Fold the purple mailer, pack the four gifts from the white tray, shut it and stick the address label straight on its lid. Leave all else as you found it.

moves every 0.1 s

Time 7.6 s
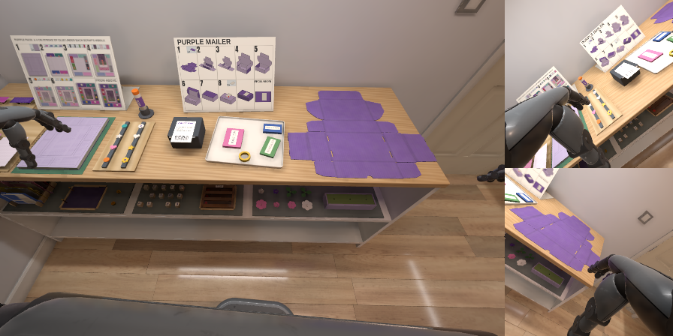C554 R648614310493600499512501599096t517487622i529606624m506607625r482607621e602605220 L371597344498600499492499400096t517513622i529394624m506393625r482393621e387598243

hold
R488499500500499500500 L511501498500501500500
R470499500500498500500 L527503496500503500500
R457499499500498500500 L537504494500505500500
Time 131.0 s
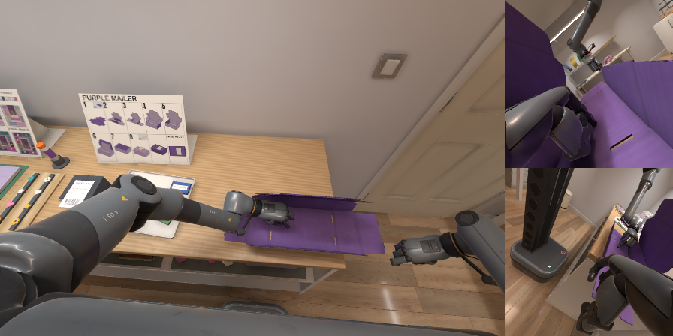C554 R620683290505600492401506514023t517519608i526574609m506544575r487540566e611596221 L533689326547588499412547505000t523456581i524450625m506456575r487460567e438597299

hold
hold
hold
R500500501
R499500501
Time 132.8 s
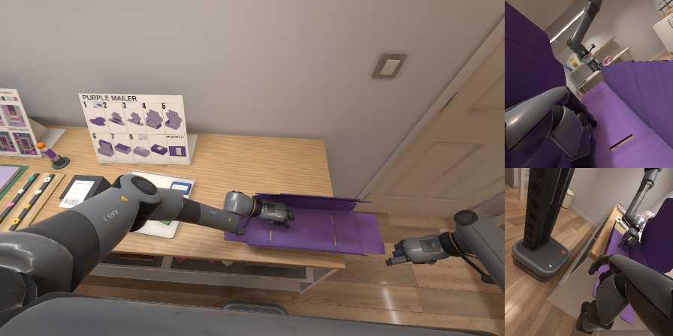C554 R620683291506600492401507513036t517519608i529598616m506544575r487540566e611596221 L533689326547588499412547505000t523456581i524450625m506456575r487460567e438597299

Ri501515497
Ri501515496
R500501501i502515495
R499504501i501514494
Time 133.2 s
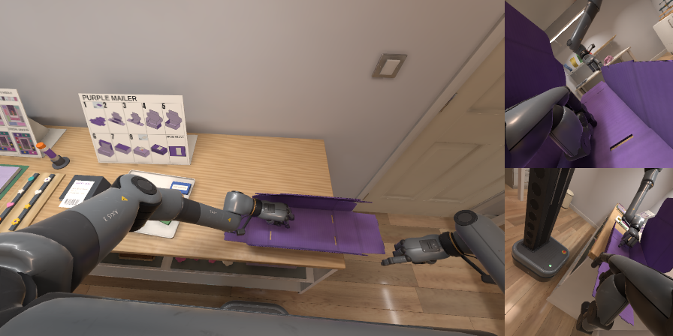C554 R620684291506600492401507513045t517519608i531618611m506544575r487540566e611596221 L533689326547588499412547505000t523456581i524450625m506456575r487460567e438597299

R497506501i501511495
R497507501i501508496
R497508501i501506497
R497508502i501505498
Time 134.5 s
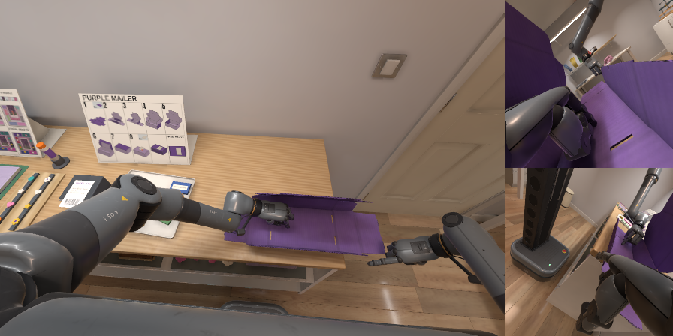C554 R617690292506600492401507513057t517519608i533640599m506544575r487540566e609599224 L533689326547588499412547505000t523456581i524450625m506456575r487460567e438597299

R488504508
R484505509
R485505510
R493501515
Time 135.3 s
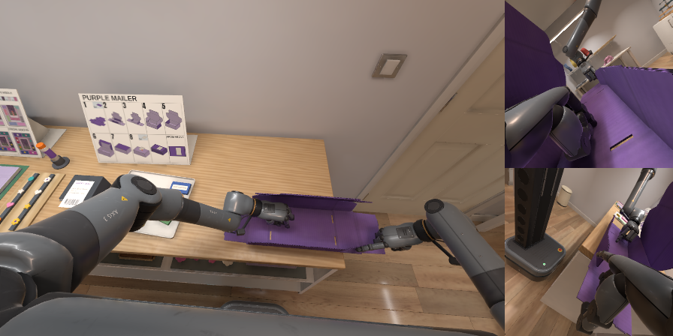C554 R611690304506600492401507513058t517519608i533642597m506544575r487540566e606602233 L533689326547588499412547505000t523456581i524450625m506456575r487460567e438597299

R492495521
R489496520i500501499
R486496518i500500501
R483497515i500498504
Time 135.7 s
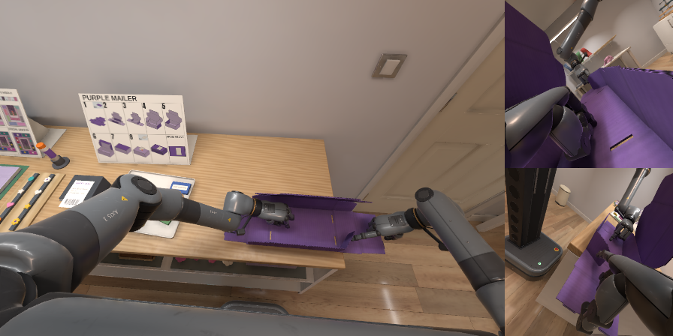C554 R607688311506599492401507513057t517519608i533642597m506544575r487540566e605603238 L533689326547588499412547505000t523456581i524450625m506456575r487460567e438597299

R481498513
R479500509i500501500
R478500507i500503496
R478502503i501505494
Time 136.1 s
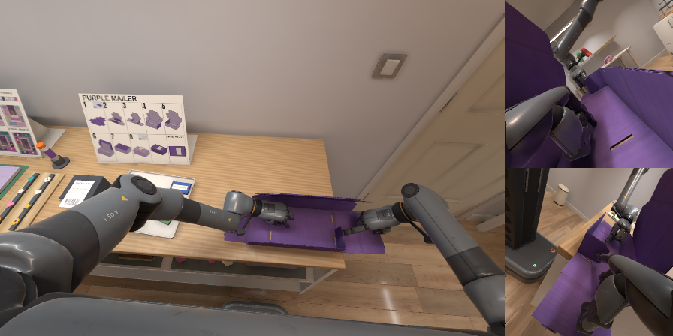C554 R599688316506599492401507513056t517519608i533640601m506544575r487540566e603604240 L533689326547588499412547505000t523456581i524450625m506456575r487460567e438597299

R478503500
R480503497i501505494
R482503495i501504494
R486503494i501504494
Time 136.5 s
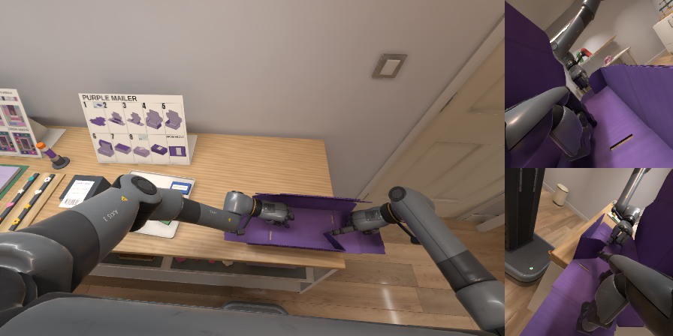C554 R589689315506600492401507513059t517519608i534645594m506544575r487540566e602606237 L533689326547588499412547505000t523456581i524450625m506456575r487460567e438597299

R489503494i501504494
R494502497i501504494
Ri501504494
Ri501504493
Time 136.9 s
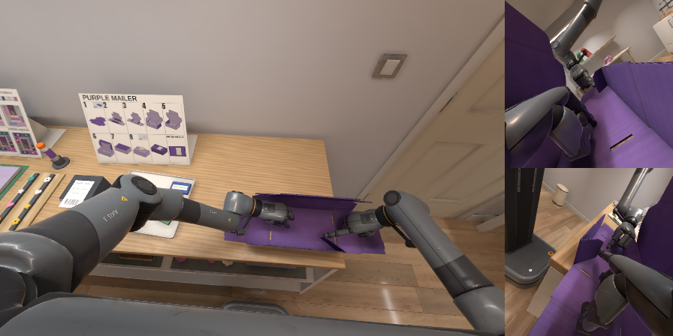C554 R586689314506600492401507513060t517519608i534648590m506544575r487540566e601607235 L533689326547588499412547505000t523456581i524450625m506456575r487460567e438597299

hold
Ri500502497
Ri500501498
R501501499i500500501
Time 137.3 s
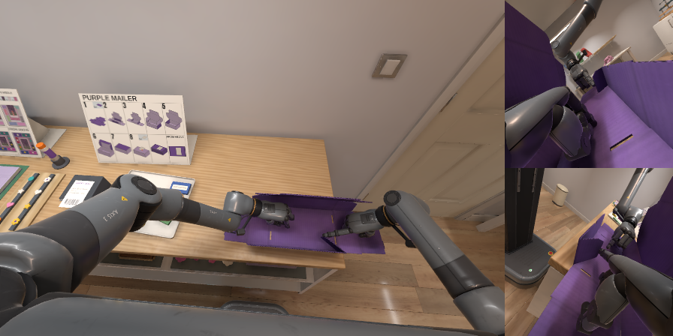C554 R586689314506600492401507513061t517519608i534650587m506544575r487540566e601607235 L533689326547588499412547505000t523456581i524450625m506456575r487460567e438597299

Ri499496506
Ri499491512
hold
Ri500498502
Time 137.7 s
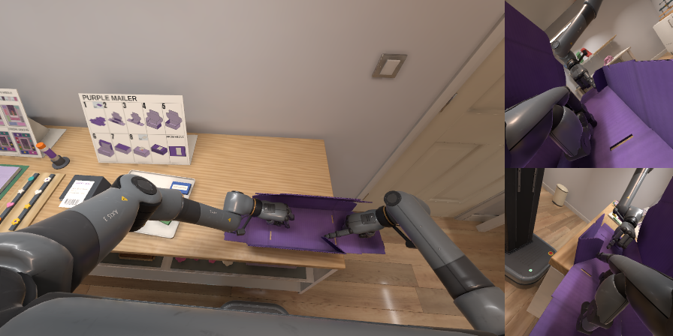C554 R586689313506600492401507513057t517519608i533640600m506544575r487540566e601607235 L533689326547588499412547505000t523456581i524450625m506456575r487460567e438597299

Ri501505494
Ri501505494
Ri501505494
Ri501504494
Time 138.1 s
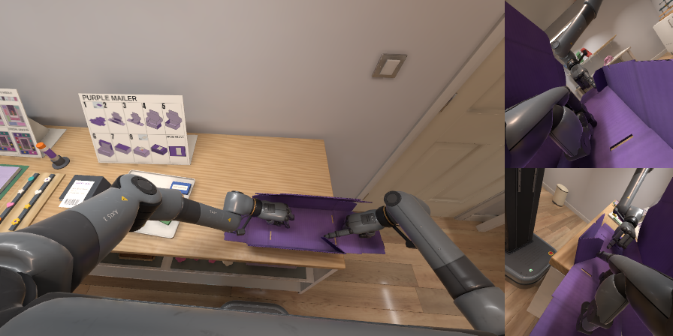C554 R587690313506600492401507513059t517519608i534644595m506544575r487540566e601607235 L533689326547588499412547505000t523456581i524450625m506456575r487460567e438597299

Ri501504494
R499500500i501504494
R498501498
R497502497i501504494
R496502496i500504494
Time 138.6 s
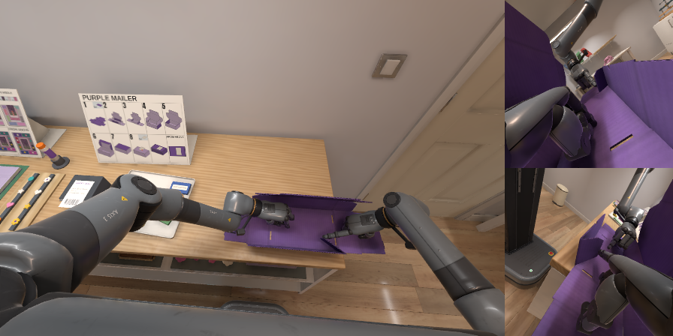C554 R586690313506599492401507513061t517519608i534648589m506544575r487540566e601607234 L533689326547588499412547505000t523456581i524450625m506456575r487460567e438597299

R497501497
Ri500500499
Ri500497504
Ri499496506
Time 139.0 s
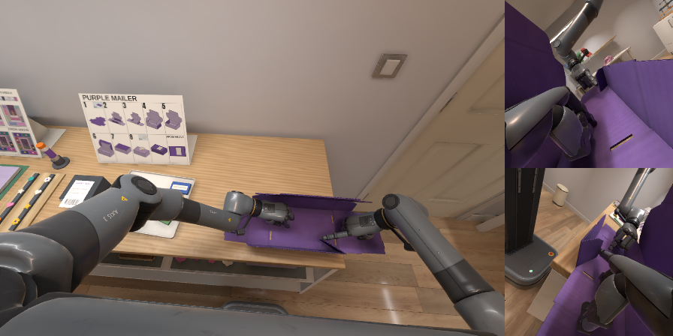C554 R585690312506600492401507513061t517519608i534649588m506544575r487540566e601607233 L533689326547588499412547505000t523456581i524450625m506456575r487460567e438597299

Ri500497504
R501502500i500501499
R502505498i501504494
R501506496
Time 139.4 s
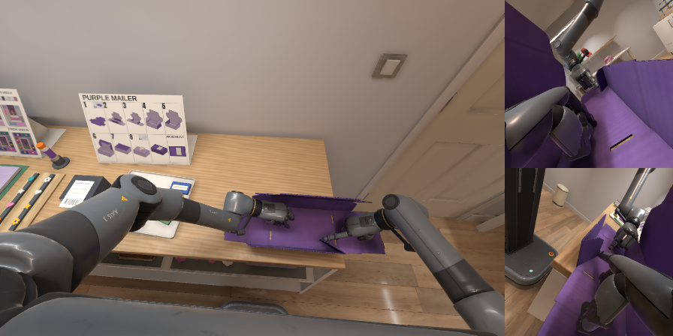C554 R585691312506600492401507513059t517519608i534645594m506544575r487540566e601607233 L533689326547588499412547505000t523456581i524450625m506456575r487460567e438597299

R499504495i501504494
R497502495i501504493
R497502495
R497502497
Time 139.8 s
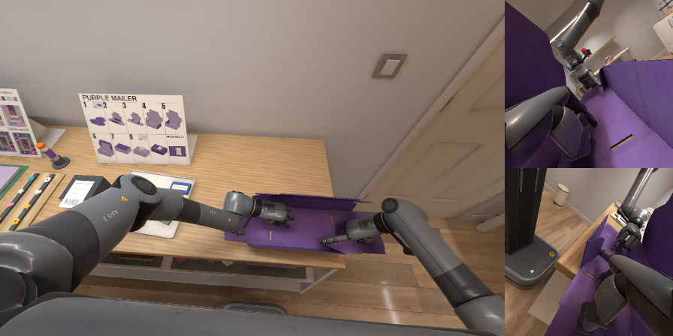C554 R585692310506600492401507513061t517519608i534649589m506544575r487540566e601607232 L533689326547588499412547505000t523456581i524450625m506456575r487460567e438597299

R499501499
Ri500502497
hold
Ri500501499
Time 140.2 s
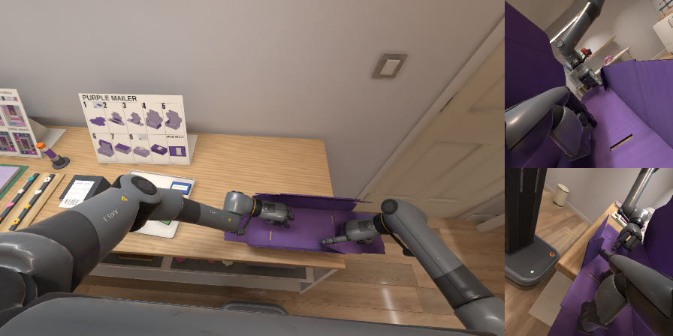C554 R584692309506600492401507513061t517519608i534650587m506544575r487540566e601607231 L533689326547588499412547505000t523456581i524450625m506456575r487460567e438597299

R502499503i500498504
R506497509i499494508
R512495513i499492511
R517494515i499496506
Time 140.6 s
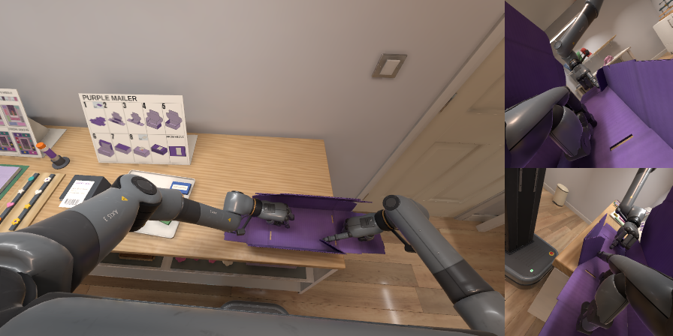C554 R587691312505600492401507513058t517519608i533643597m506544575r487540566e601607234 L533689326547588499412547505000t523456581i524450625m506456575r487460567e438597299

R522494514i500503496
R524495510
R526497506i500501499
R526499502i500498502
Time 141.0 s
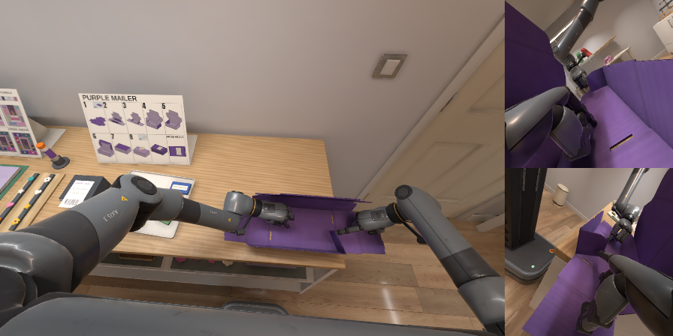C554 R597689316505600492401507513059t517519608i534645594m506544575r487540566e603605240 L533689326547588499412547505000t523456581i524450625m506456575r487460567e438597299

R526501498
R526502494
R521502493
hold
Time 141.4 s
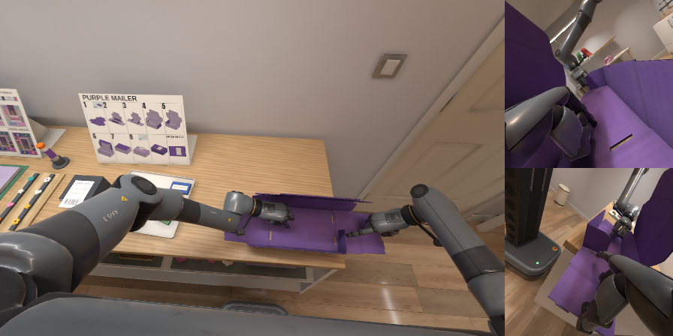C554 R607689314505600492401507513058t517519608i533643597m506544575r487540566e604603241 L533689326547588499412547505000t523456581i524450625m506456575r487460567e438597299

Li500498500
hold
R500501500
R501500500
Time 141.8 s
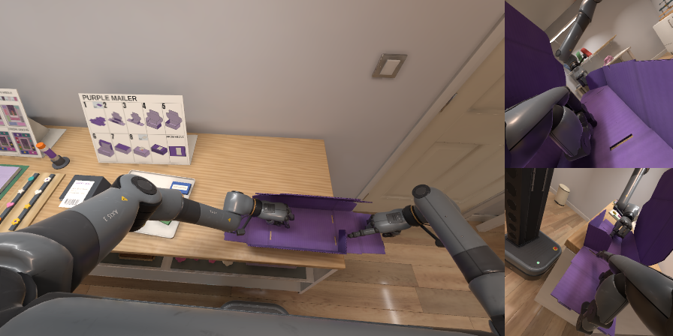C554 R608690314506600492401507513058t517519608i533643597m506544575r487540566e604603241 L533689326547588499412547505000t523456581i524450625m506456575r487460567e438597299

Re503501498 L499505498e499502502
Re504504496 Li500499500e496503503
Re504507494 Le493505504
Re505509493 Le491506504
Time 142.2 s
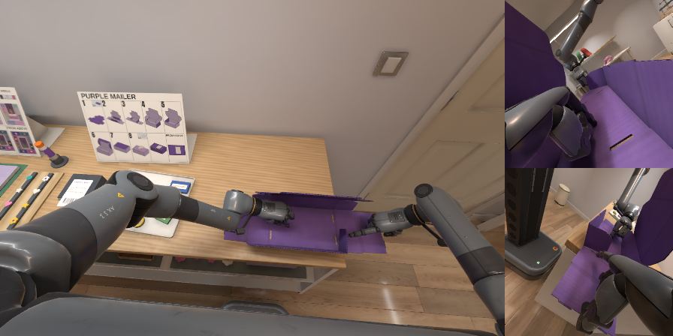C554 R608687314506600492401507513058t517519608i533643597m506544575r487540566e606602240 L532687326547588499412547505000t523456581i524450625m506456575r487460567e436595300

Re506511492 Le489508504
Re506513492 Le488509504
Re506514492 Le488510505
Re506514492 Le488510504
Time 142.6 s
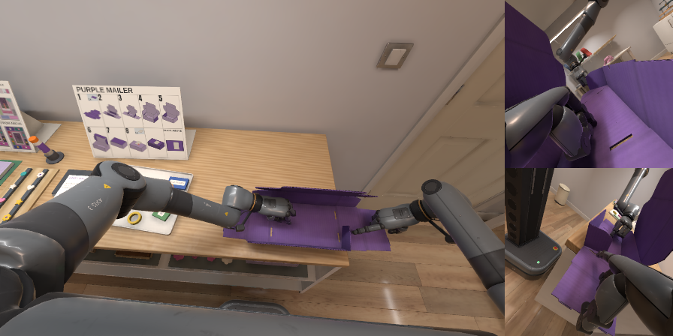C554 R608679314506600492401507513058t517519608i533643597m506544575r487540566e608600237 L533679326547588499412547505000t523456581i524450625m506456575r487460567e431590303

Re506514493 Le488510504
Re506514493 Le489510503
Re505513494 Le491510503
Re505512495 Le492509502
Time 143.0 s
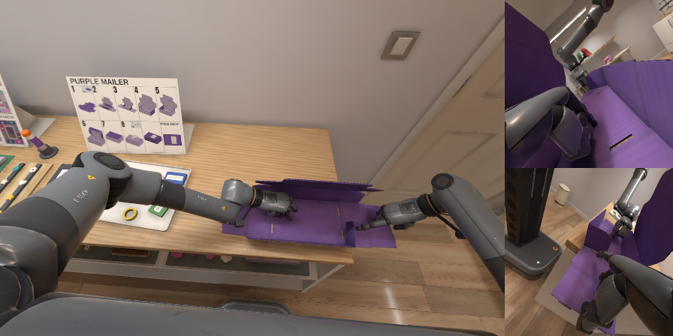C554 R608670314506600492401507513058t517519608i533643597m506544575r487540566e611597234 L533670326547588499412547505000t523456581i524450625m506456575r487460567e426585305

Re504510496 Le493509502
Re503509497 L499506498e495508501
R500501501
Re501504499 Le499505500
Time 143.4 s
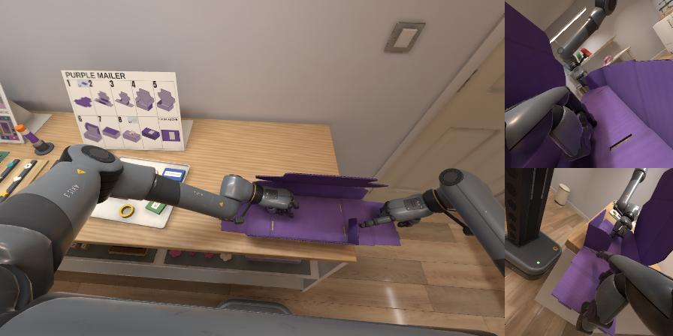C554 R608665314506600492401507513058t517519608i533643597m506544575r487540566e612595233 L532665326547588499412547505000t523456581i524450625m506456575r487460567e423582306

hold
hold
hold
R500501500 Li500500499
hold
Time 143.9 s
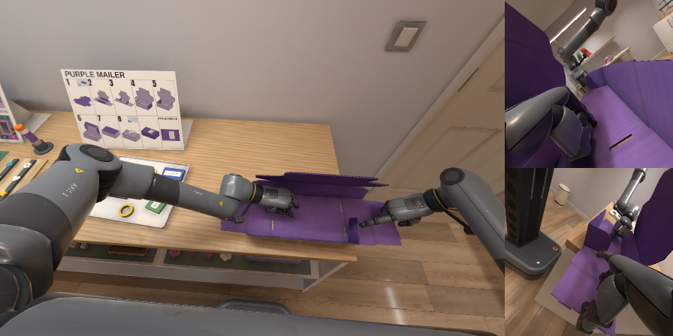C554 R608664314506600492401507513058t517519608i533643597m506544575r487540566e612595233 L532664326547588499412547505000t523456581i524450625m506456575r487460567e423582306

R503500501500501500500
R515500505500505500500
R527500510500510500500
R532500513500512500500
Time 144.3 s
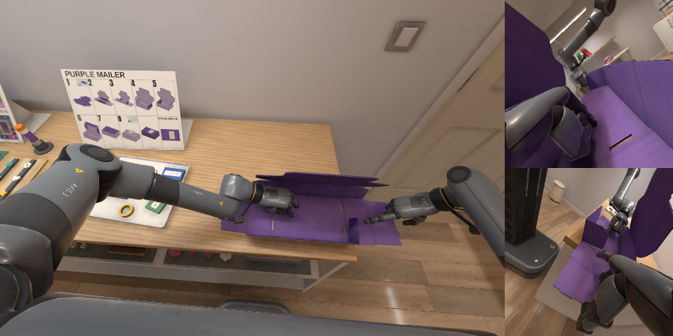C554 R614664316505600491402507521058t517519608i533643597m506544575r487540566e612595235 L533664326547588499412547505000t523456581i524450625m506456575r487460567e423582306

R530500516500511500500
R520502529500509500500
R509504540500508499500
R504504546500507499500
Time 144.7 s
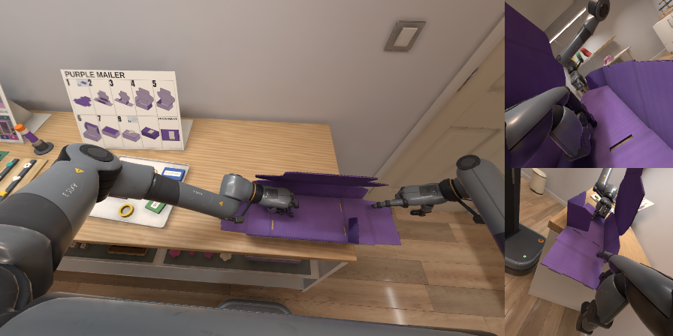C554 R622665328503600491406506535058t517519608i533643597m506544575r487540566e610595247 L532664326547588499412547505000t523456581i524451624m506456575r487460567e422582306

R503503542500506499500 Li500499500
R501501525501504499500
hold
R500500500
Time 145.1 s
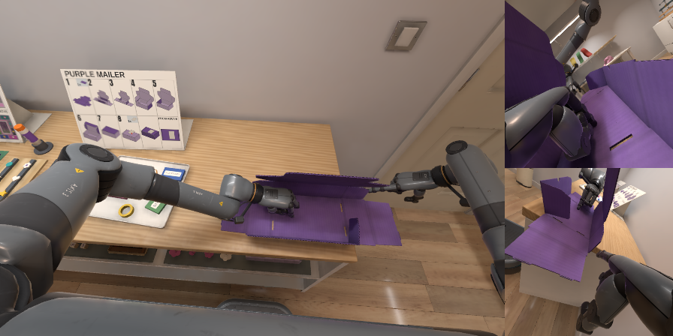C554 R623666338503600491409507540058t517519608i533643597m506544575r487540566e607594259 L533664325547588499412547505000t523456581i524450625m506456575r487460567e423582305

hold
R499501501
R493501502
R488502503
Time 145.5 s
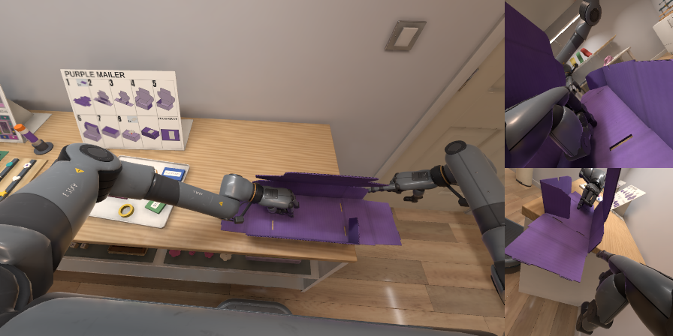C554 R622666339503600491409507540058t517519608i533643597m506544575r487540566e607594258 L533664325547588499412547505000t523456581i524450625m506456575r487460567e423582306

R485502503
R487501500
R493500490500501500500
R499500481500502500500
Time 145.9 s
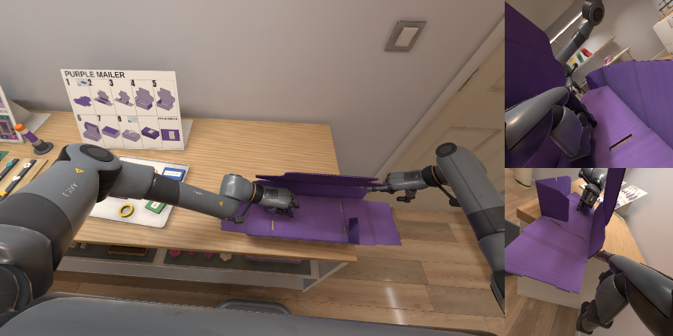C554 R617666338504600491409507541058t517519608i533643597m506544575r487540566e607596254 L533664325547588499412547505000t523456581i524450625m506456575r487460567e423582306

R499500480500503500500
R497500484500503501500
R497500487500503501500
R496500487500503500500
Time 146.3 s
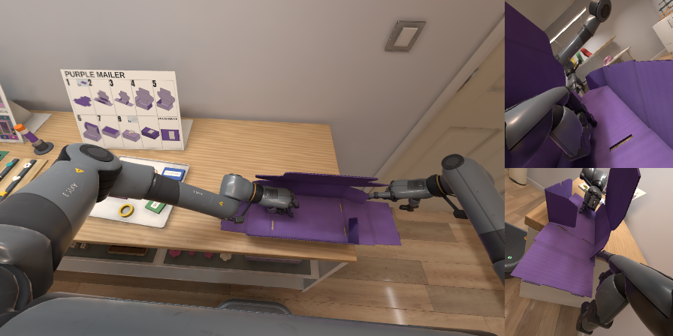C554 R616666331503600491411507545058t517519608i533643597m506544575r487540566e609597244 L532664326547588499412547505000t523456581i524450625m506456575r487460567e422582306

R495500487500503500500
R494500487500502500500
R493500487500502500500i500501499
R493500487499503501500
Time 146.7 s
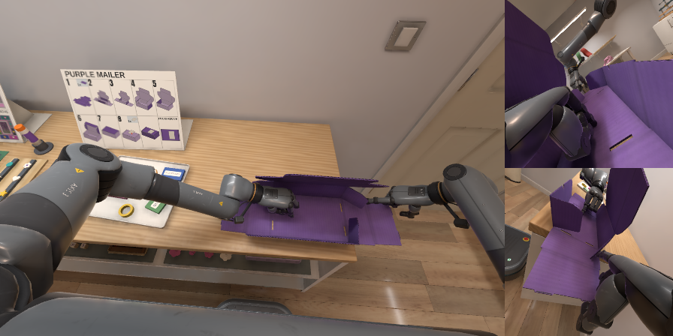C554 R614666325503600491413507549058t517519608i533643596m506544575r487540566e610598236 L532664325547588499412547505000t523456581i524450625m506456575r487460567e422582306

R492500489499503501500
R491500490500502500500
R490500490500502500500
R489500490500503500500e501498485
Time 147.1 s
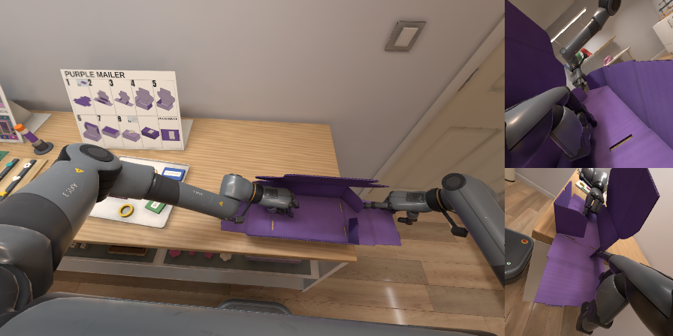C554 R610666320502599490415507553058t517519608i533643596m506544575r487540566e610598229 L532664325547588499412547505000t523456581i524450625m506456575r487460567e422582306

R489500492500503500500i500499500
R488500493500503500500
R488501493500503501500i500499501
R488501493500503501500i500501500
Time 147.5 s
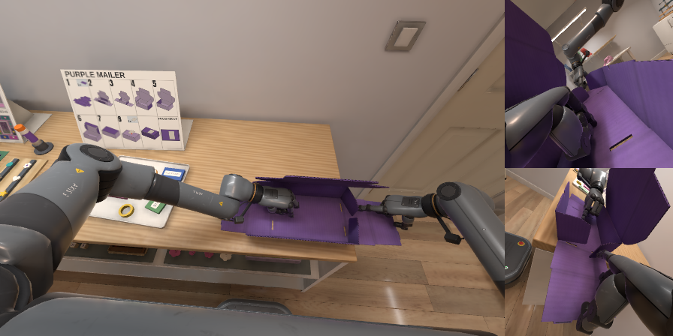C554 R606666317502600490418507556058t517519608i533642597m506544575r487540566e609598224 L532664326547588499412547505000t523456581i524450625m506456575r487460567e423582306

R487501494500503500500i500499502
R486500495500504500500i500500501
R486501496500504500500i500501499
R487501497500504500500i500503497
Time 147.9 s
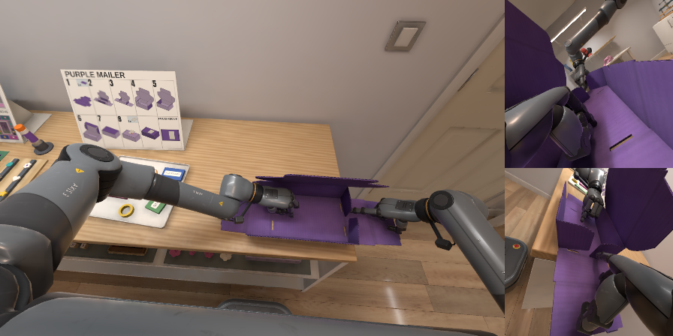C554 R600666315501600490422507562058t517519608i533642598m506544575r487540566e608599219 L532664326547588499412547505000t523456581i524450625m506456575r487460567e423582306

R487501498500504500500i501504494
R487500499500504500500
R487501500500504500500i501504494
R486501501500504500500i500502497
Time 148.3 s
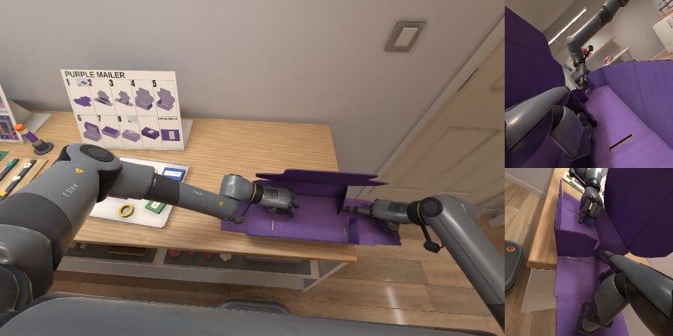C554 R595666314500600490425507566059t517519608i534645593m506544575r487540566e606600216 L533664326547588499412547505000t523456581i524450625m506456575r487460567e423582306

R482501503500505500500i500499501
R479502506500507500500i499495506
R479502509500508500500i499492509
R482502510500507500500i499492509
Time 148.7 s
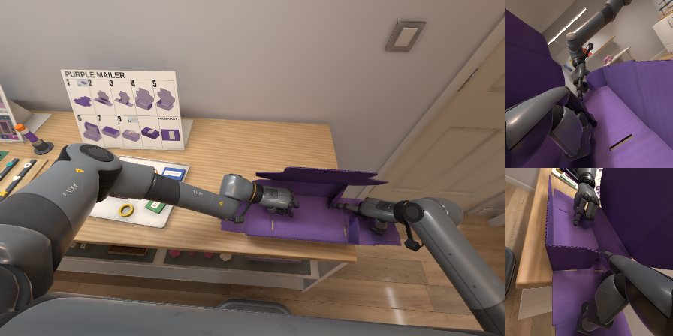C554 R587667316499600490431507572058t517519608i533643596m506544575r487540566e603603216 L532664326547588499412547505000t523456581i524450625m506456575r487460567e423582306

R486502512500506500500
R489502511500505500500i500500501
R494501507i501505496
R498501503500501500500i501509490
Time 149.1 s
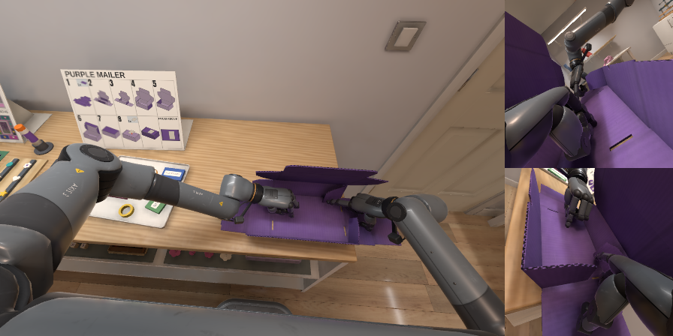C554 R581667320499600490438507578056t517519608i533638602m506544575r487540566e601606218 L533664325547588499412547505000t523456581i524450625m506456575r487460567e423582306

Ri501509489
Ri501505494
Ri501504494
R500500500i501504494
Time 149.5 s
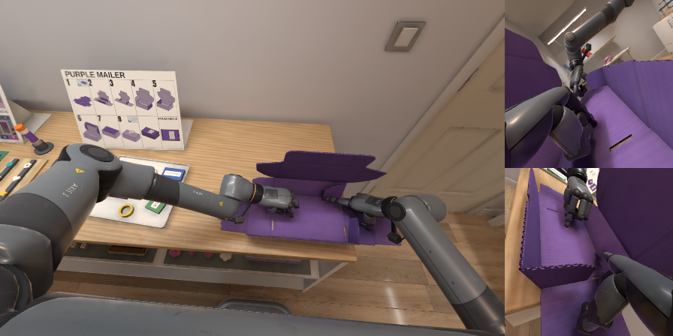C554 R581667320498600490438507578059t517519608i534646593m506544575r487540566e601606218 L533664326547588499412547505000t523456581i524450625m506456575r487460567e423582306

hold
Ri500500499
hold
R501500500i499496506
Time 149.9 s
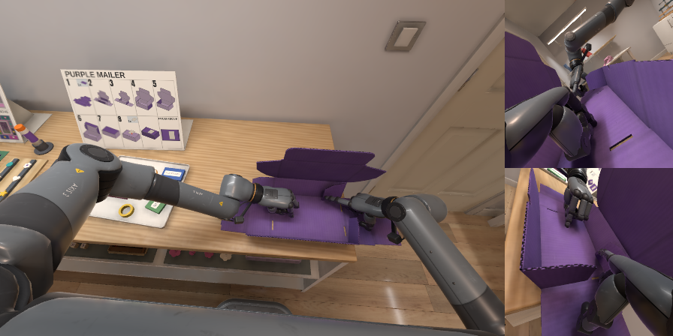C554 R581667320498600490438507578060t517519608i534647590m506544575r487540566e601606218 L533664326547588499412547505000t523456581i524450625m506456575r487460567e423582306

R506498497500498500500i499490512
R512496493500494500500i499489513
R518496490500492500500i499490511
R522496490500492500500i499495504
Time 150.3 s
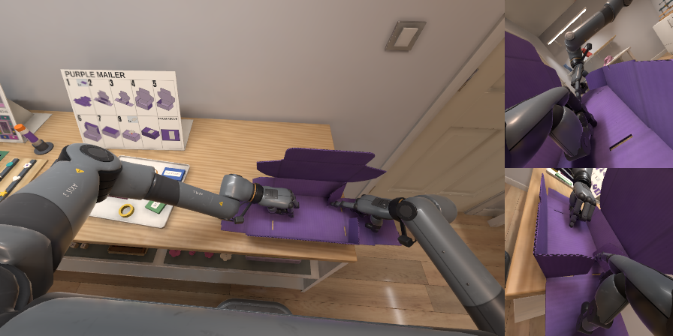C554 R585666318499600491433506574055t517519608i533637602m506544575r487540566e604603217 L533664325547588499412547505000t523456581i524450625m506456575r487460567e423582306

R525497493500491500500i500503497
R527497496500491500500i501507492
R529498501499491500500i501507492
R529499505499491500500
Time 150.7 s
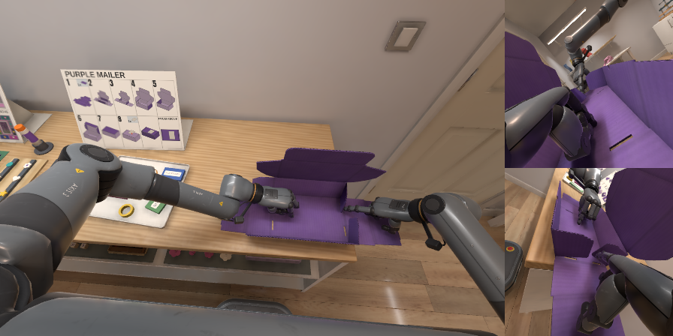C554 R597665315501600491423506564057t517519608i533640599m506544575r487540566e608598218 L533664326547588499412547505000t523456581i524450625m506456575r487460567e423582306

R529500509500491500500i500502498
R528501511500492500500
R527499506500494501500
R527498499501497502500
